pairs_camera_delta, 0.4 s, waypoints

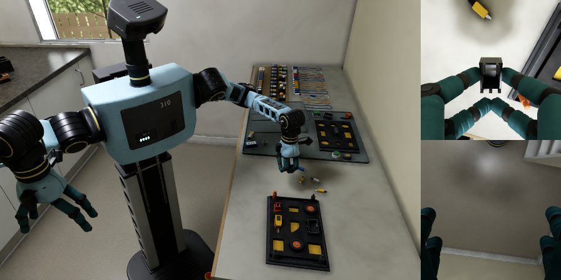R -322 171 640, 5 81 58, 100 -4 -4, 112, tips 19 -66 131, 19 66 131, -19 66 131, -19 -66 131. L 293 109 1164, 5 81 58, 19 56 -80, 16, tips 19 16 131, 19 -16 131, -19 -5 127, -19 6 128. Base. Camera 881, -5 -82 -58

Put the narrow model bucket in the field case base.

R: position x=+1 y=+0 z=+0 thumb thumb_x=+0 thumb_y=+0 thumb_z=+0 index index_x=+0 index_y=+0 index_z=+0 middle middle_x=+0 middle_y=+0 middle_z=+0 ring ring_x=+0 ring_y=+0 ring_z=+0 | L: position x=-3 y=+71 z=-91 rotation rx=+0.3 ry=+15.0 rz=+10.6 grip=-14 thumb thumb_x=+0 thumb_y=-13 thumb_z=-5 index index_x=+0 index_y=+19 index_z=-8 middle middle_x=+0 middle_y=+9 middle_z=-5 ring ring_x=+0 ring_y=-8 ring_z=-4 | base forward=+0 left=+0 turn_left=+0.0
